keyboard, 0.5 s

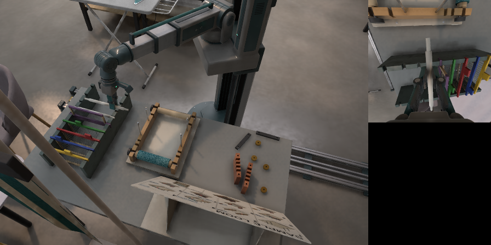R -328 916 772, -6 99 -15, -31 -16 -94, 11. Base. Camera 1109, -1 81 59, 100 1 0

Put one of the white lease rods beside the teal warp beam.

> d91 r14 s70 k11 j4 x11
